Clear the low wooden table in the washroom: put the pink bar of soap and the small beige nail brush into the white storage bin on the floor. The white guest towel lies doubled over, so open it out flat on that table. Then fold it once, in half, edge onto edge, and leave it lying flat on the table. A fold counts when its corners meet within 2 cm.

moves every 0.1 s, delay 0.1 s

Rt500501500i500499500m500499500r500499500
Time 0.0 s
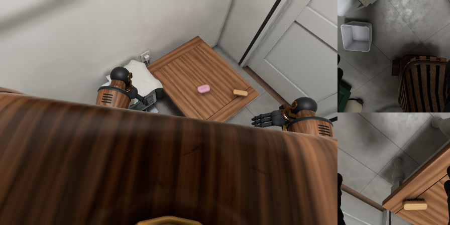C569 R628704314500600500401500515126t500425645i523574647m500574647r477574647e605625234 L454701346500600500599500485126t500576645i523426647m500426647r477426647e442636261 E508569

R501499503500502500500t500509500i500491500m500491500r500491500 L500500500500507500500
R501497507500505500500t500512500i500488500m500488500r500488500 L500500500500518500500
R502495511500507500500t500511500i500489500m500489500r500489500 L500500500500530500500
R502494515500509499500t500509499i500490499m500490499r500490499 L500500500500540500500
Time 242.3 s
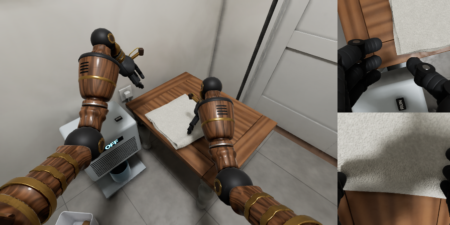C546 R538654385495599509572498569121t500430645i523568647m500568647r477568647e545616296 L469611408537589525539509408030t500525645i523477646m500477646r477477647e444598318 E503546

R500505500
R500505500
R500507499
R500508499
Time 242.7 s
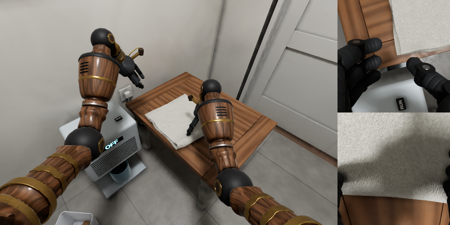C546 R538657385495599509572498569126t500427645i523572647m500572647r477572647e545616296 L469611408537589525539509408030t500525645i523477646m500477646r477477647e444598318 E503546

R500507500
R500506500
hold
R500503499r500499500
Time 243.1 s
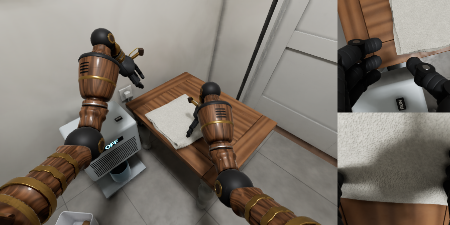C546 R538659385495599509572498569126t500427645i523572647m500572647r477572647e545617295 L469611408537589525539509408030t500525645i523477646m500477646r477477647e444598318 E503546

Rt500500499
hold
Rr500498500
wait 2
R502502498t500500501
R504502496r500497501
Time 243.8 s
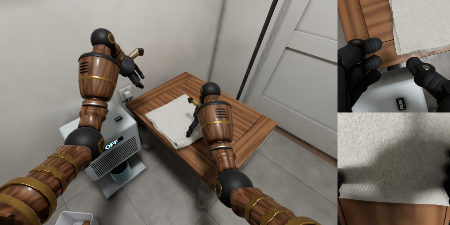C546 R538660385495599509572498569126t500426644i523572647m500572647r477573646e546617295 L469611408537589525539509408030t500525645i523477646m500477646r477477647e444598318 E503546

R507502492
R509502490
R512502487t500501501r500498502
R514502485t500502501
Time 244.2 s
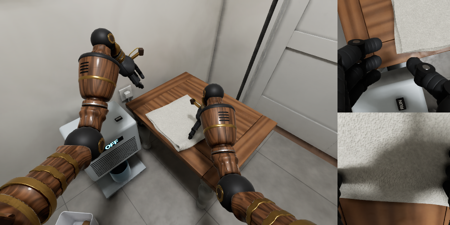C546 R541660382494599510572498569126t500425645i523572647m500572647r477571646e547619293 L469611408537589525539509408030t500525645i523477646m500477646r477477647e444598318 E503546

R516502483
R518503481
R519502479
R520502479500500500500t500502500
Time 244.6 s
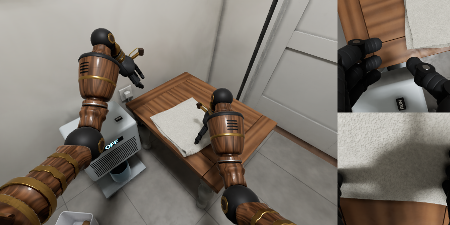C546 R548659375494599510572497569126t500426645i523572647m500572647r477571647e550624288 L469611408537589525539509408030t500525645i523477646m500477646r477477647e444598318 E503546

R520502479501500500500r500499500
R520502479501500501500
R520502478501500501500
R520502479501500501500
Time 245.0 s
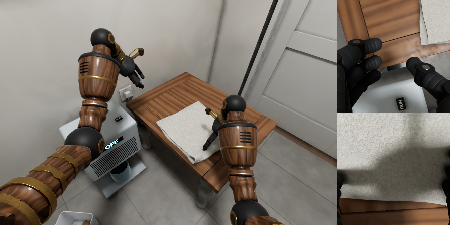C546 R556659366493599512573497569126t500427645i523572647m500572647r477571647e556630280 L469611408537589525539509408030t500525645i523477646m500477646r477477647e444598318 E503546

R519502480501500501500r500499500
R518502481501500501500
R515502483501500501500
R513502486501500501500
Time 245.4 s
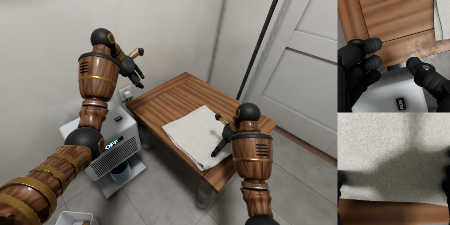C546 R563659359492599514573497569126t500427645i523572647m500572647r477571647e564634272 L469611408537589525539509408030t500525645i523477646m500477646r477477647e444598318 E503546

R511502488t500501501r500500499
R509502491
R505502494500500500500
R502502497
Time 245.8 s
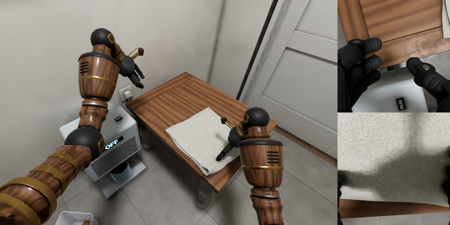C546 R568659354490598515573497569126t500427645i523572647m500572647r477571646e570636267 L469611408537589525539509408030t500525645i523477646m500477646r477477647e444598318 E503546

Rr500500501
hold
R501501499 L501500500t500501500i500498500m500498500r500499500
R501497499 L504502499500501499500
R500492500501500500500t500502500i500498500m500498500r500498500 L507506497501502499500t500502500i500498500m500498500r500498500
R499485502503500502500t500507502i500496501m500497501r500496501 L510509496501502498500
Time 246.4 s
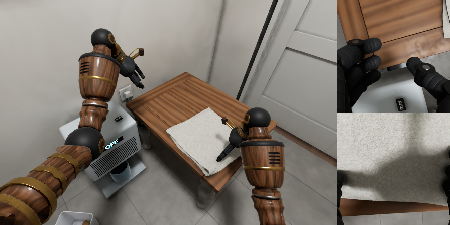C546 R568659354490598515573497568126t500427645i523572647m500572647r477572647e571636267 L469611408538589525539509408031t500525645i523477646m500477646r477476647e444598318 E503546

R497480504505499503500t500516504i500491502m500492502r500491502 L512511495501503497500t500502500i500498500m500498500r500498500
R499484510504499500500t500529505i500485504m500485504r500485504 L514514493502503497500
R502491516502498497500t500498498i500499499m500499499r500499499 L516518492502503497500t500502500i500498500m500498500
R503495520501497495500t500493496i500501498m500501498r500501498 L518521491502504496500r500499500
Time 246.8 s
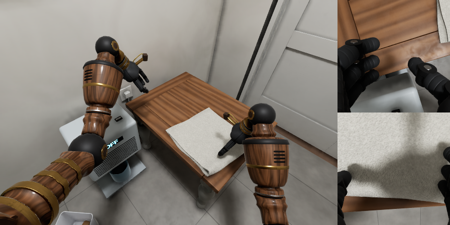C546 R567652356488597520572494569107t500440649i523564649m500564649r477563649e572635268 L474616406542587525535510407035t500527645i523474647m500474646r477474647e446603315 E503546

R504496521500497495500t500489495i500503497m500504497r500503497 L519522489502504496500t500502500i500498500m500498500r500498500
R503495522500496494500t500496497i500499498m500499498r500499498 L519522488503504495500i500499500m500499500
R503495523501496493500t500503499i500496500m500497500r500496500 L520523487503504495500t500502500i500498500m500498500r500498500
R502494524501495492500i500497500m500496500r500497500 L520524485502503495500i500499500m500499500
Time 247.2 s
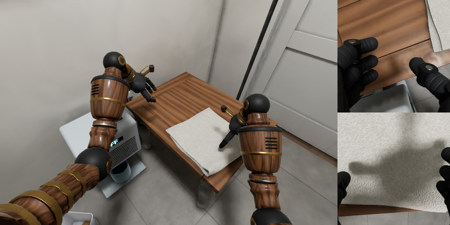C546 R569651364494598520569490572112t500435646i523563647m500565647r477563647e569631277 L482625402548584525531511406038t500529645i523473647m500473647r477473647e449611308 E503546

R502494524500494492500t500507501i500497501m500498501r500497501 L519523485502503495500t500502500i500498500m500498500r500498500
R500493524500493492500t500502500i500497500m500498500r500497500 L519523484503503494500
R500492524500493491500t500502500i500495500m500496500r500495500 L518523484503502494500t500502500i500498500m500498500
R499492524499492490500t500501500 L517521484502502495500
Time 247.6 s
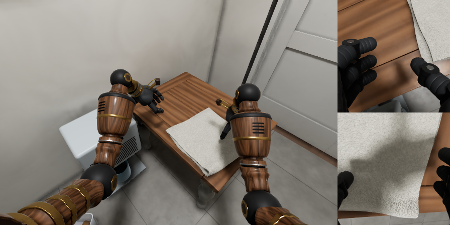C546 R570648376504598520559481578103t500440646i523560647m500561647r477559647e564626286 L492636395556578526527512404042t500531645i523471647m500471647r477471647e453620299 E503546

R498491524499491490500t500502500i500496500m500496500r500496500 L516520484502502495500t500502500i500498500m500498500r500498500
R496490524499491489500t500503500i500496500m500496500r500496500 L514519485502502495500
R496489523498490489500i500495500m500496500r500495500 L513518486502501496500t500502500i500498500m500498500
R495488522498489489500t500503500i500495500m500496500 L512516487502500496500
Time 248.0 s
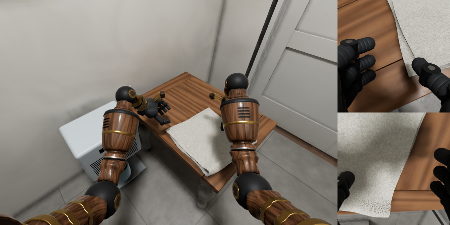C546 R570644387517597519545475586097t500441645i523555647m500556647r477554647e557619295 L499645388563573527525514404045t500532645i523469647m500469647r477469647e456626290 E503546

R495487521498489488500t500507500i500495500m500496500r500495500 L510515488501500496500t500502500m500498500r500498500
R493486521498489488500t500504500i500496500m500496500r500496500 L507512491501501497500i500499500m500499500
R492485520497488488500t500507500i500495500m500496500r500495500 L505511493501501498500
R492484519497488488500t500503500m500496500r500496500 L505512494
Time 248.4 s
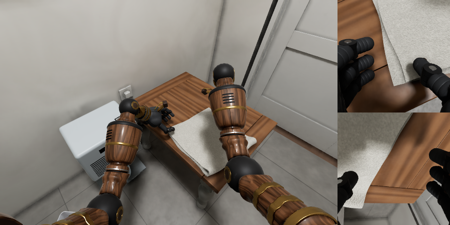C546 R567639397530593519526472593088t500446645i523549647m500552647r477549647e552610303 L503652383567569528525514404048t500534645i523468647m500468647r477468647e458630283 E503546

R491484518497488488500t500506500i500495500m500496500r500495500 L505514494
R491484516497488488500t500503500i500496500m500496500r500496500 L503512496
R490483516497488488500t500507500i500495500m500496500r500495500 L502509498
R490483515497489488500t500503500i500496500m500495500r500496500 L501506499
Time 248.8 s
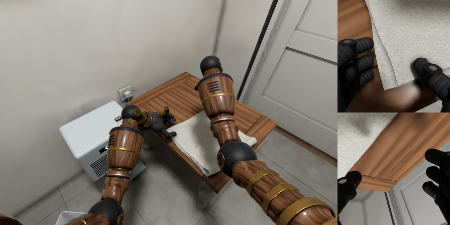C546 R564632405543588521503475597079t500451645i523544647m500547647r477544647e546601309 L505657381568568528525515404049t500534645i523468647m500468647r477467647e459632280 E503546

R490484513497489488500t500507500i500495500m500495500r500495500 L500503499
R491485512497489489500t500502500i500496500m500495500r500496500
R490486511497490490500t500506500i500495500m500495500r500495500
R491487510497491490500i500496500m500495500r500496500 L500502500t500501500
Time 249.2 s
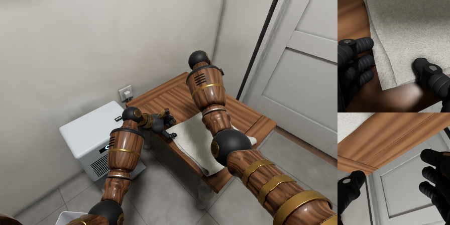C546 R560625411554580525482482597069t500456646i523539647m500542647r477539647e541592313 L506659381568568528525515404048t500534645i523468647m500468647r477467647e459632280 E503546

R492489508498492491500m500495500 Lr500500499
R495493505499495495500t500504500m500496500
R498498502t500502499i500498500m500499500r500498500 Lt500501500
Rt500509498i500495499m500496499r500495499
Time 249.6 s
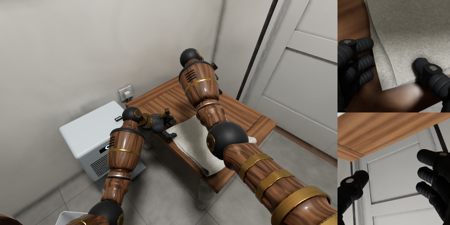C546 R557620414561574529470488595060t500460646i523536647m500537647r477536647e538588314 L506659381568568528525515404049t500534645i523468647m500468647r477467646e459632280 E503546

R500500500t500503500i500498500m500498500r500498500 Lt500502500
Rt500501500i500501500m500499500r500501500 Lt500499500i500502500m500502500r500503500
L499501500501501500500t500496500r500502501
L499501501501503501500t500489498i500505499m500505499r500505500
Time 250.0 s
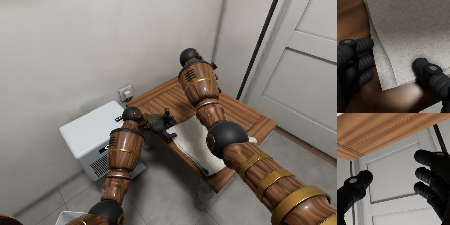C546 R557620415561574529470488594053t500464645i523533646m500535647r477533646e538587314 L506659381568568528525515404049t500534645i523468647m500468647r477467646e459632280 E503546

L498501501501504501500t500480495i500510498m500510498r500509499
L498502501501504501500t500478494i500512498m500512498r500511498
L498501501501504500500t500480494i500512498m500512498r500513498
L499501501501504500500t500489497
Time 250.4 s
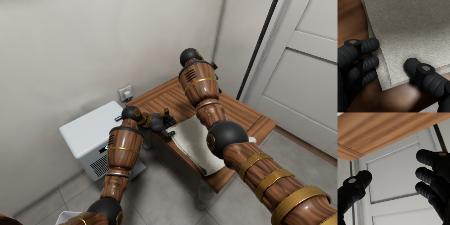C546 R557620414561574529470488594054t500463645i523535646m500535647r477535646e538587314 L505659381569568526521516404031t500523643i523474645m500474645r477471646e458631281 E503546

L499501501501504501500t500514505i500495502m500495502r500499501
L498502500501504501500t500515506i500494502m500494502r500498502
L498502500501505500500r500497502
L497501502501506500500t500504502i500501501m500501501r500500502
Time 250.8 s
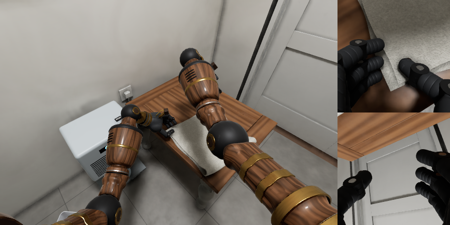C546 R557620415561574529470488594054t500463645i523535646m500535647r477535646e538587314 L505659382570568523514519403023t500519643i523478646m500478646r477479645e457630283 E503546

L497502502501507501500t500497500i500502500m500502500r500499501
L498502502501507501500t500491497i500505499m500505499r500502499
L498502501501504500500t500486495i500507498m500507498r500505498
L499501501t500503501i500500501m500500501r500499501
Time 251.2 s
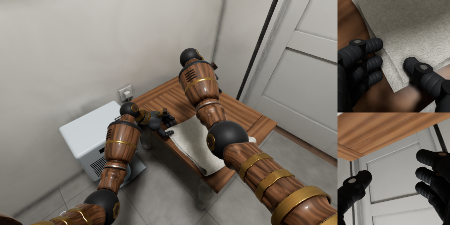C546 R557620415561574529470488594054t500463645i523535646m500535647r477535646e538587314 L504659382571568518504521402024t500520644i523479646m500479646r477480646e455629287 E503546

L499498500t500508503i500498501m500498501
L499492499r500497502
L500483500t500507502
L500477500t500503501r500499500
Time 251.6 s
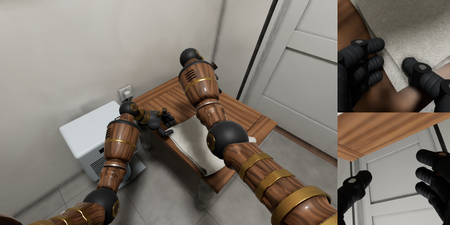C546 R557620414561574529470488594054t500463645i523535646m500535647r477535646e538587314 L504658382572567517504522402024t500521645i523480647m500480647r477479647e455629287 E503546

L500484500t500501500r500500499
Lt500499500
hold
hold
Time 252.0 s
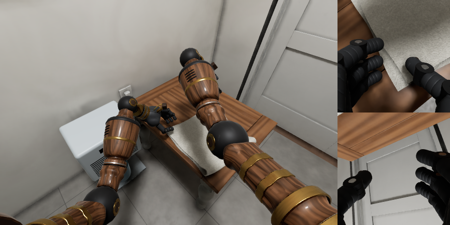C546 R557620414561574529470488594054t500463645i523535646m500535647r477535646e538587314 L504652382572568517504522402027t500524645i523479647m500479647r477479646e455628288 E503546

R500497500499500501500 L498492501501500500500
R500494500499499502500 L496484502502499500500
R500491500499499502500 L495478504502498499500
R500491499499499502500t500501500 L494474504502498499500i500499500m500499500
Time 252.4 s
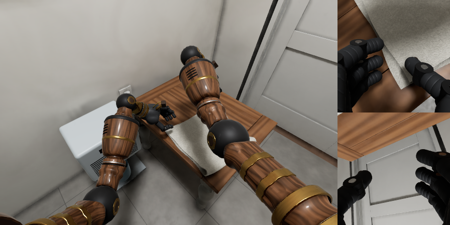C546 R557619414559575529469488594054t500463645i523535646m500535647r477535646e539587314 L503647383572567519505523403026t500523645i523479647m500479647r477479646e455628288 E503546

R500489500499499502500 L492469505502498499500
R500489500498499503500i500499500m500499500 L491465506503498499500
R500489500498499503500r500499500 L491462507503499499500
R500490500499499502500r500499500 L490460507502499499500t500501500
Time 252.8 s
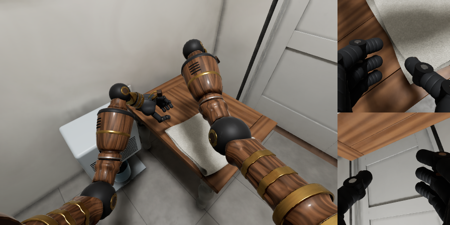C546 R557615415556578528468489594053t500464645i523535646m500535647r477535646e539585315 L500635385572565524508526404027t500523645i523479647m500478647r477479646e453626291 E503546

R500492500499499502500 L489458508502498499500
R500493500499499502500 L489456508502498499500
L489456507502498499500
L489456507503498499500i500499500m500499500r500499501
